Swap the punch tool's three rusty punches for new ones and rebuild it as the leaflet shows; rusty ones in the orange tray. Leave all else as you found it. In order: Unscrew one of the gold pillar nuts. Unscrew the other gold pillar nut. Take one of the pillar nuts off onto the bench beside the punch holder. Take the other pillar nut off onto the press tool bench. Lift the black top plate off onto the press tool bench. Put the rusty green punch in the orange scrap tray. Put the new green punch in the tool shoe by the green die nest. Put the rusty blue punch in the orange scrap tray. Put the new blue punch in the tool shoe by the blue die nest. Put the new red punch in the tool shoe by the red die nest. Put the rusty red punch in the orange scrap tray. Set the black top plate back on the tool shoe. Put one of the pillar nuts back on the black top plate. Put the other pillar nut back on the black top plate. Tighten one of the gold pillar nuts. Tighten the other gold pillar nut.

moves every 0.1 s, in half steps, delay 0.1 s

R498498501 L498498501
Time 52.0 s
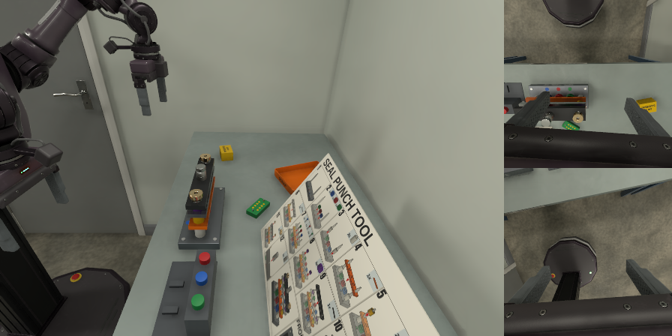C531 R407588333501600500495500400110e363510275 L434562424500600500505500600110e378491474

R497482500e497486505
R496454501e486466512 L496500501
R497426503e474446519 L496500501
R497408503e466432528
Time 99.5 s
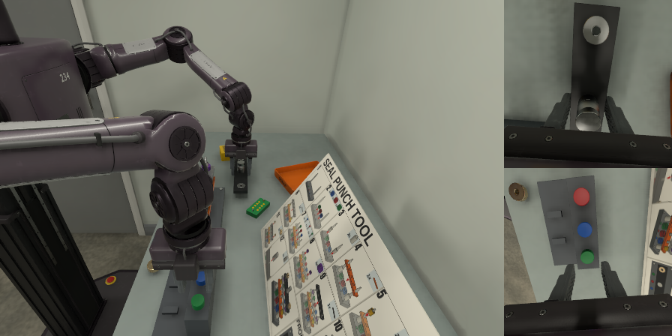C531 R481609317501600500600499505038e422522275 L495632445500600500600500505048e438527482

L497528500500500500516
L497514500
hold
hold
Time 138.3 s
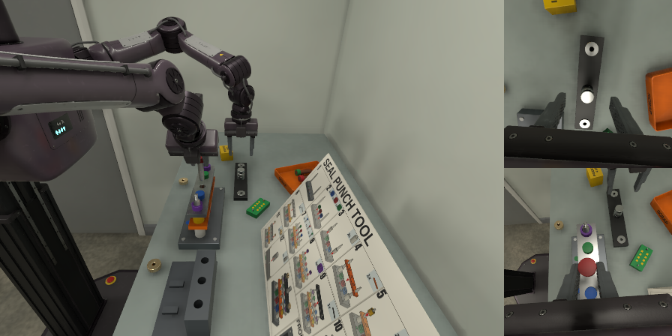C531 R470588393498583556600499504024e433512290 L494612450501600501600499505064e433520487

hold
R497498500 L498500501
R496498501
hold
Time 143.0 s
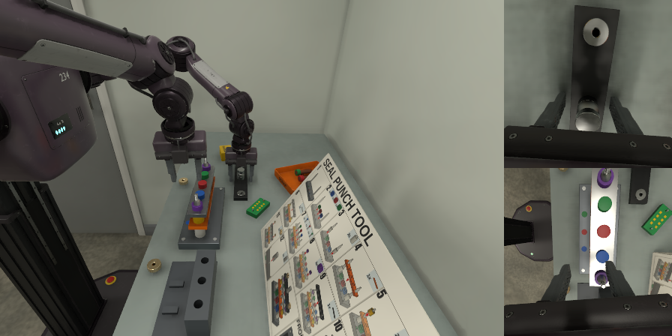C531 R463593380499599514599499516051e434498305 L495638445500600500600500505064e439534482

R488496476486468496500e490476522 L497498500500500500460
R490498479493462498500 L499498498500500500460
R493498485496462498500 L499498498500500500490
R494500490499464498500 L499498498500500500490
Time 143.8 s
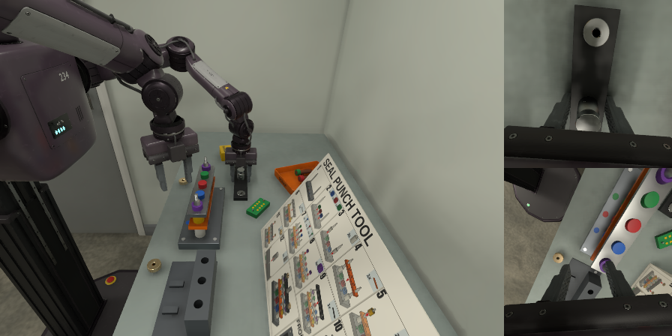C531 R460592372500600500579500561051e430491309 L495638446501600500600500505048e439534483

R486502478500408500500e478482495
R484502474500396500500e481488490
R484502474500392500500e492502478
R485502473500392500500e500512472
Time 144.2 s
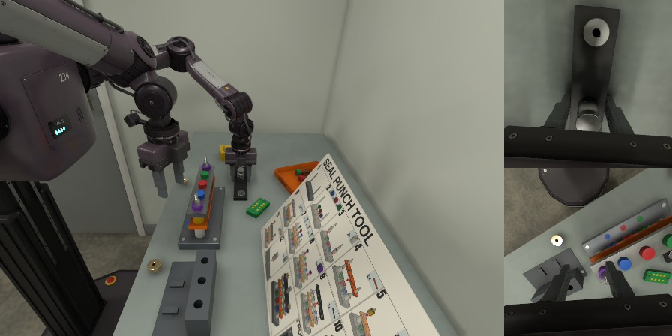C531 R457592368500600500528500596051e425489307 L495638446501600500600499505048e439534483

R485504473500392500500e498512473
R484504474500394500500e500516472
R484502474500392500500e495514473
R484502474500392500500e495516473
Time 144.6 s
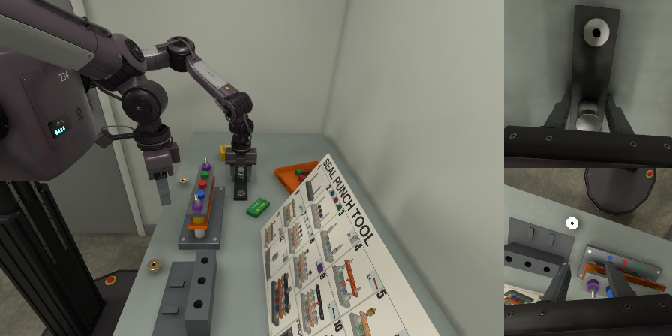C531 R454593362501600500449501586051e424491300 L495638445501600500600500505048e439534483

R485502476500392500500e497518471
R484502474500392500500e500522472
R485502473500392500500e498524470
R485502473500392500500e497522474
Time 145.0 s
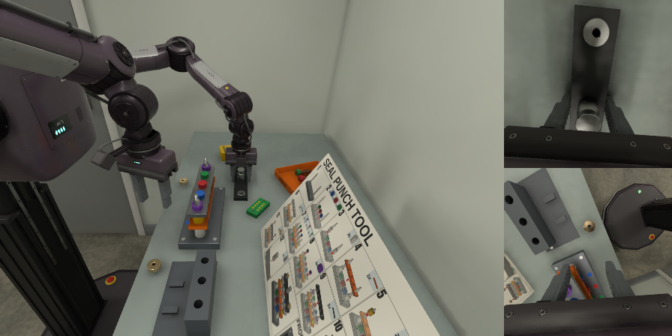C531 R451594357501600500402501520051e422495293 L495638445501600500600500505048e439534483

R484502474498394501500e490510479
R483502477500394500500e490514479
R485502476500396500500e493520477
R488502479500414500500e493512485
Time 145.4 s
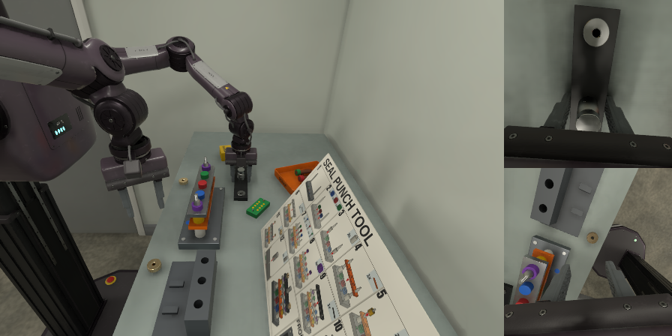C531 R448594352501600500419501442051e420499287 L495638445501600500600499505048e439534483

R491502486500438500500
R494500492500468500500
hold
hold
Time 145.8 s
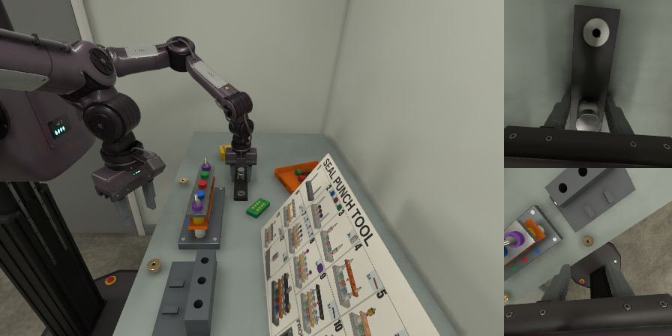C531 R446595348501600500455501411051e417501283 L495638445500600500600500505048e439534483

R498498501498500501500
hold
R497500500
L497494500
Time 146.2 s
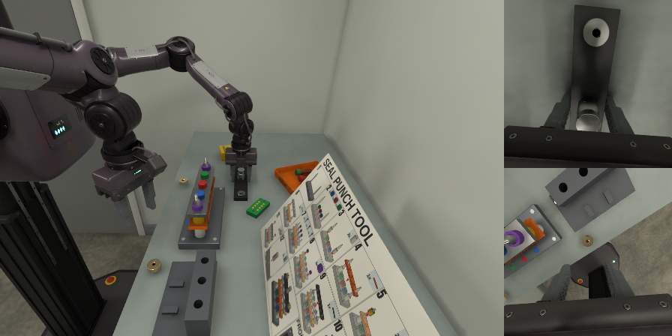C531 R446595348500600500456500410051e418500284 L495638445501600500600499505048e439534483

L497468500e500480494
L498436501
L497406500
L496390498
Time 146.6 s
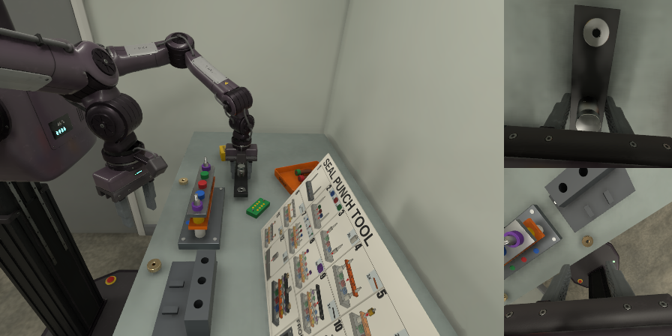C531 R447595348500600500455500410051e418500284 L495632446500600500600500505048e438530483

L497384497
L497386497e488446492
L494390490e486432480
L488398479e485426470
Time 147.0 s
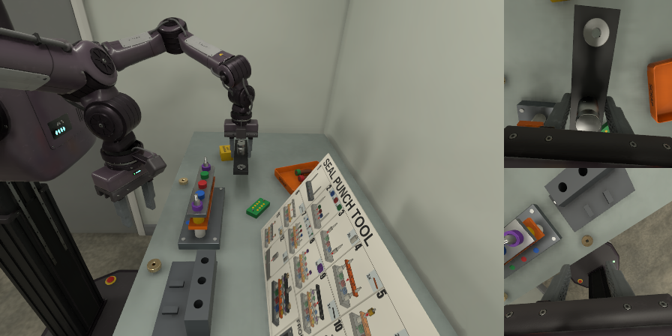C531 R446595348500600500455500410051e418500284 L495605445500600499600500505048e433515484

L475426455e490444469
L465456430e500466469
L459480420e505472462
L459492417e509478461
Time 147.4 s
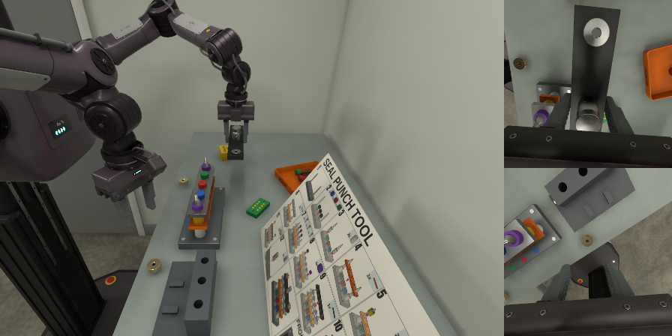C531 R446595348500600499455500410051e418500284 L490593436500600500600500505048e431507480

L457496418e514490464
L457496418500502500500e517498462
L457496418e519500458
L457496418e518500456
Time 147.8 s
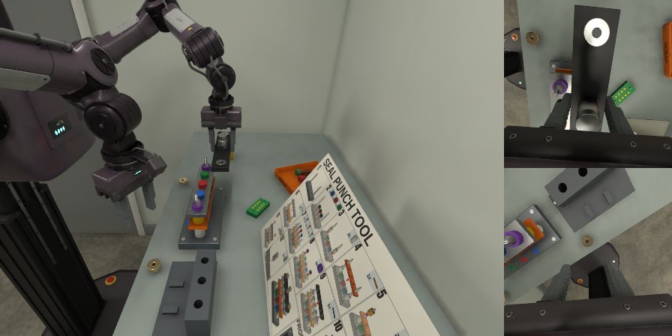C531 R446595348500600500455500410051e418500284 L481592417500600500600500505048e433503472

L457496418e517500452
L460498421e517502452
L469506442e516506460
L480516464e514510473
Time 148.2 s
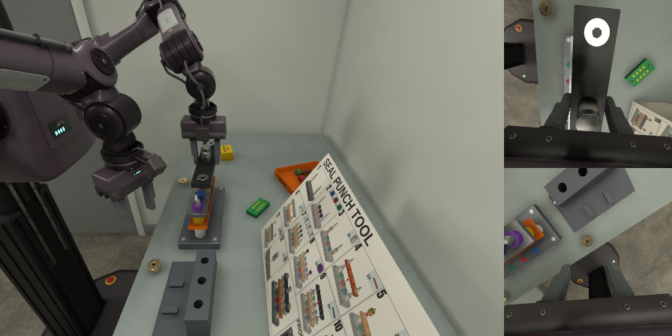C531 R446595348500600500455500410051e418500284 L472593399500600500600500504048e436503463

L488512486e507508486
hold
hold
hold
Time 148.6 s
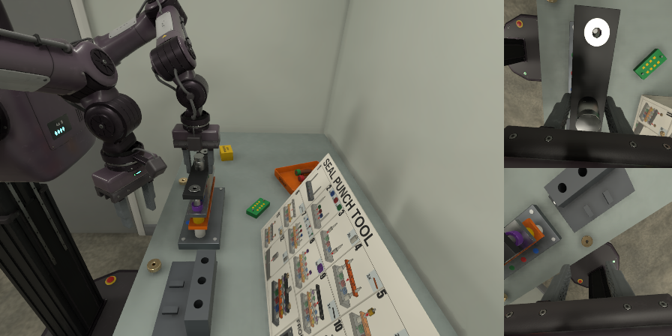C531 R446595348500600500455500410051e418500284 L469596394500600500600500504048e438505459

hold
hold
L497502505
L498510510
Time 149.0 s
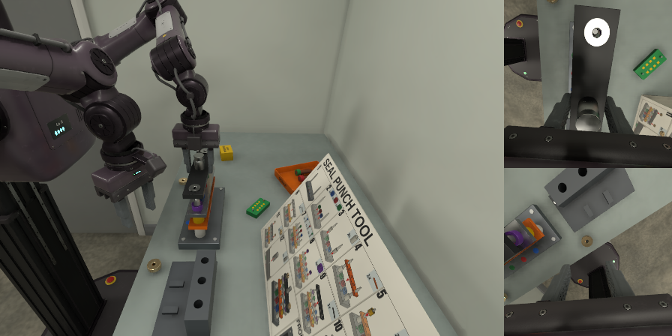C531 R446595348500600500455500410051e418500284 L469596394500600500600500504048e438505459

L496516508500498500500
L497516505
L497516503
L497516500
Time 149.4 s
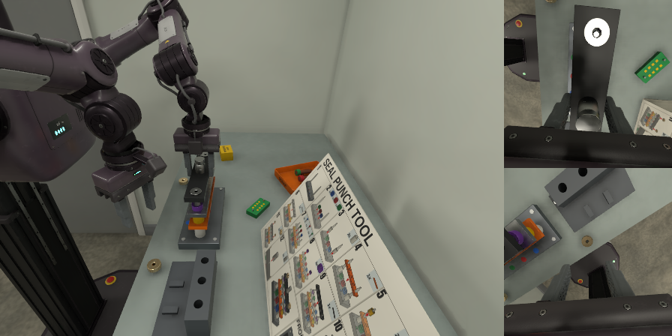C531 R446595348500600500455500410051e418500284 L469600396500600500600500505048e439507460

L499516498
L500518500500500500516
R497498503 L497512503500500500500
L497502503
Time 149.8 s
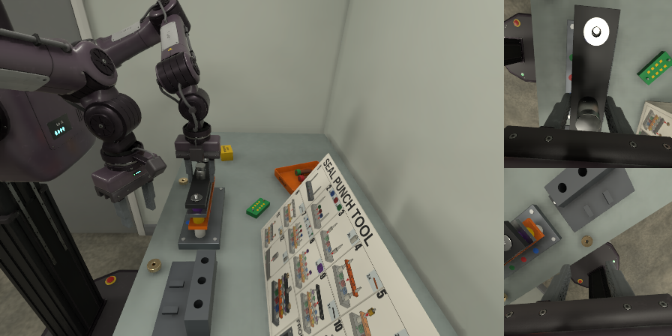C531 R446595348500600500455500410051e418500284 L470605395500600500600500505048e441509459

hold
L498500501
hold
hold
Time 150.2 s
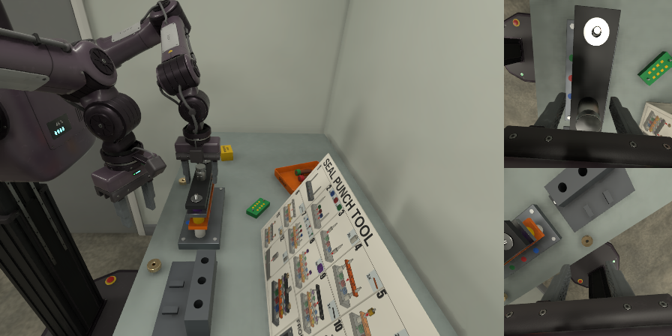C531 R446595348500600500455500410051e418500284 L470605395500600500600500505064e441510459

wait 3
L497498503
hold
hold
R498520501 L497470503
R498544501 L497442505500498500486
R497566503e538534505 L489424517500488500500e469452513
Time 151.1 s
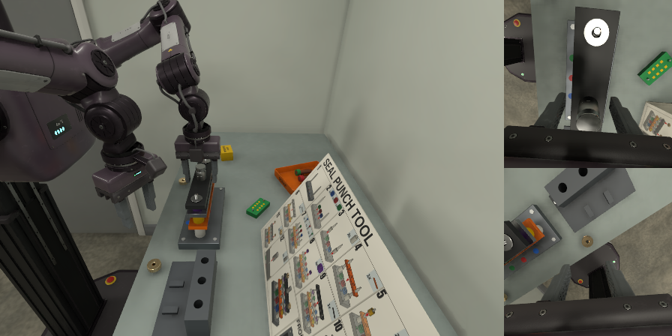C531 R446598348500600500455500410051e420502284 L469600395500600500600500505064e439507460

R497578503e545550504 L476424533500474500500e458444528
R497582503e545554504 L460450558500456500500e454458554
R498578501e539558503 L446480579500440500500e455480574
R500562503e529546504 L441496589498432501500e457500586
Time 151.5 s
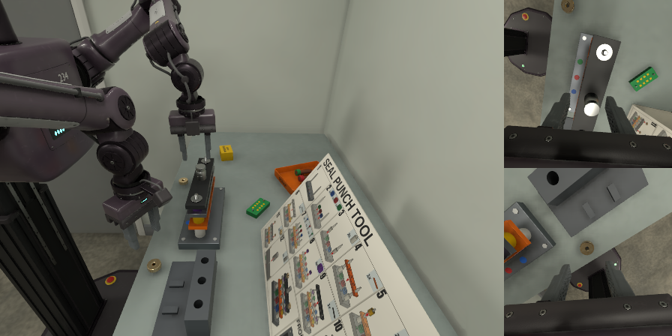C531 R446613348500600500455500410051e428511285 L465588402501600500597499525050e431498467

R500540503 L440500590498430501500e450502584
R497518503 L441504589500430500500e442502577
R496504501 L442512586501432502500e444516576
L445530578501438502500e456534571
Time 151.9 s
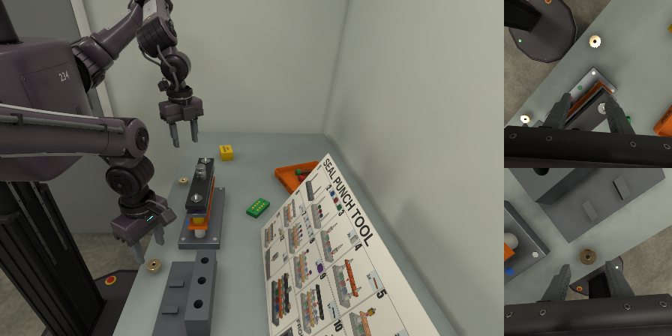C531 R447623348500600500456500410051e432517286 L453588422501600500571499571050e419498487

L453552568501446502500e469544560
L469576550500462500500
L480592530500478500500
R499500498 L489598512501490502500
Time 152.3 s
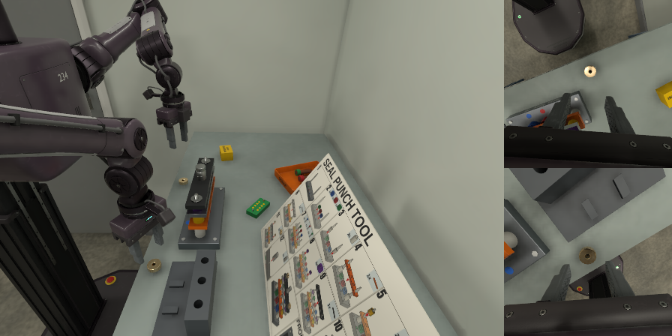C531 R446623348500600500455500410051e432517286 L443599437501600500537500593050e412507501

L497594503
L499576498e536548496
L497554500e522548505
L497526500
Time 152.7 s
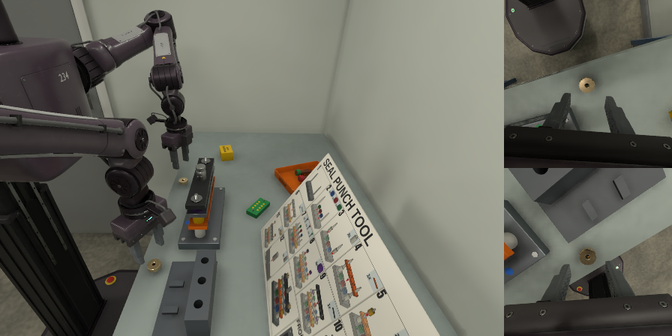C531 R447623348500600500455500410051e432517286 L442620439500600500533500594050e420518501

L497506500
hold
hold
hold
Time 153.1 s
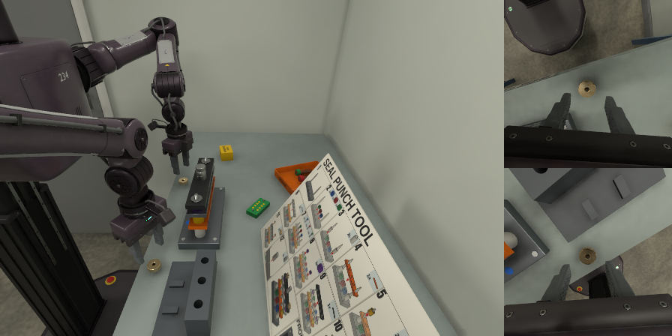C531 R446623348500600500455500410051e432517286 L442623439500600500533500594050e421521501

hold
hold
L499500498
hold
L499498498
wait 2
R500518500 L497518500
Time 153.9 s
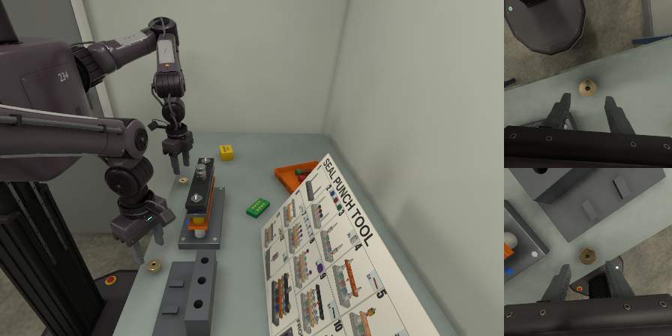C531 R446623348500600500455500410051e432517286 L442623438500600500533500594050e421521501

R500538500e514534501 L497538500e516532500
R500548500e517548499 L500548500e514546504
R500550500 L500550500
R500544500 L499544498499500498500e508538501
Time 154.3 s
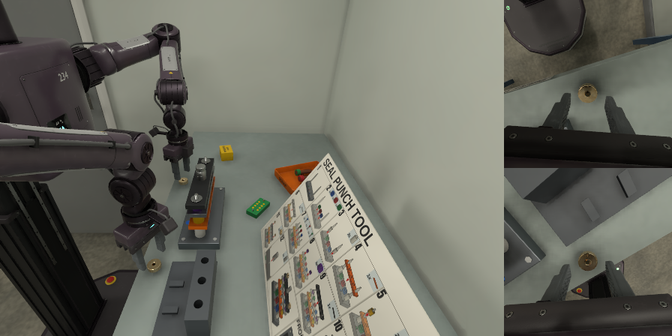C531 R447632348500600500455500411051e436525287 L443632438500600500533500594050e424529500

R499532498 L497534500e502536506
R497516500 L496516501e501526502
L497504500
hold
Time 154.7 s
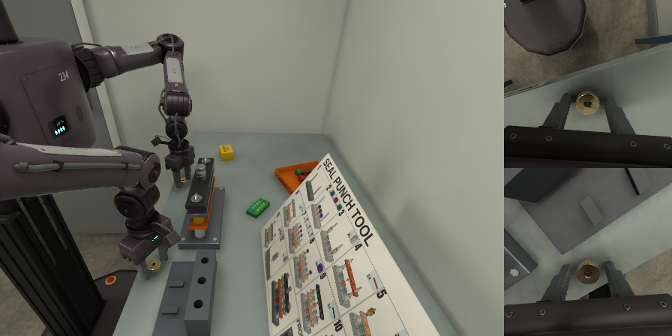C531 R447638348500600500455500410051e437528288 L443638438500600500533500594050e425534501

R500498500502500499460 L499498498500500500460
R500500500502500499460 L498498501500500500460
R497500500500500500460 L498500501500500500460
R497500500
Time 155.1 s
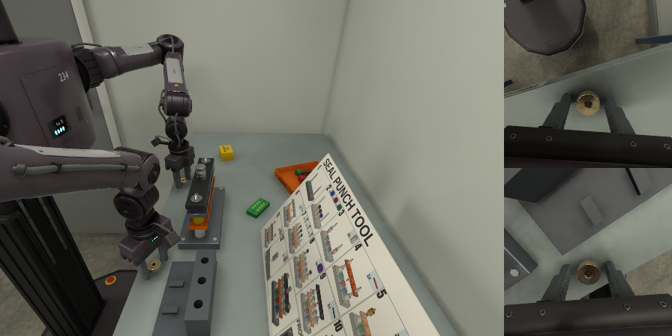C531 R447638348500600500456500410051e437528287 L443638438500600500533500594050e424534501

L497500500500500500460
R497500500500500500460 L499500498500500500469
R497498500500500500469
hold
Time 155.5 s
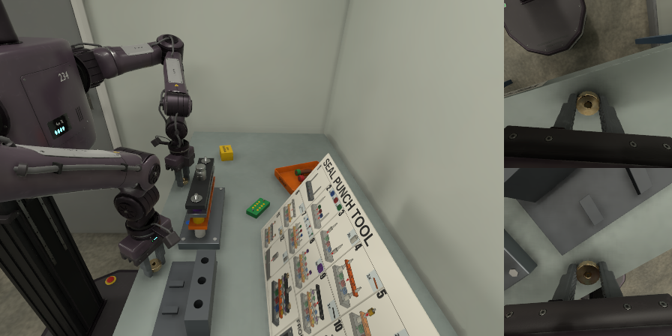C531 R447638348500600500455500410031e437528287 L443638438500600500533500594031e425535501

R500498500
hold
hold
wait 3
R497468500 L497468500
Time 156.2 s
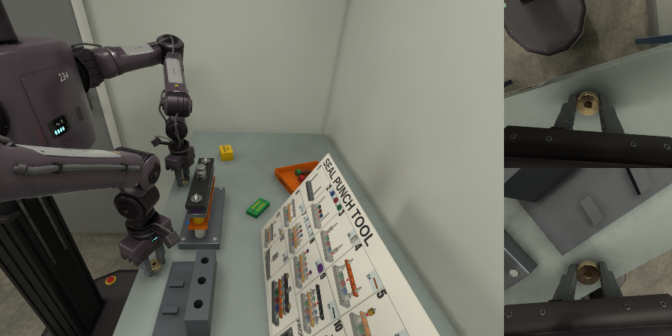C531 R447638348500600500455500410031e437528287 L443638438500600500533500594031e425535501

R497434500 L497434500
R496406498 L497408500
R494394500 L496394501e475442505
R497388500 L497386500e472420498
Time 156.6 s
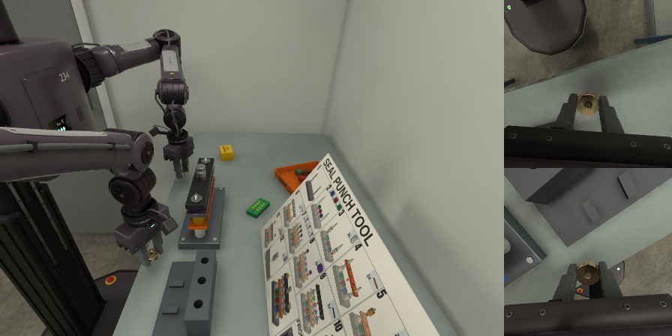C531 R447623348500600500456500410031e430519283 L443623438500600499533500594031e419526504

R503388503 L502388496501498502500e471414490
R513394515500496500500e476438512 L515394487501494502500e479416476
R529404531500492500500e488430536 L533404474500490500500e495424463
R548430551498490501500e516444560 L556430458500482500500e525444445
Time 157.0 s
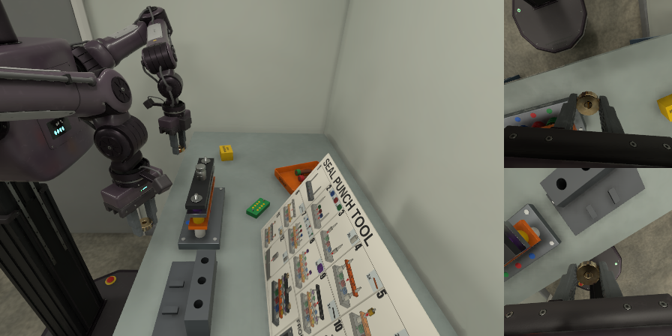C531 R448602350501600500457501410031e425510283 L444601437500600500531500595031e414511502

R565458568500486500500e534452581 L574458442500476500500e551466431
R576482577500484500500e537458594 L586482435500472500500e563482423
R573496574502486499500e539478590 L584496435499472498500e560494423
R552510556502488499500 L558510451499480498500
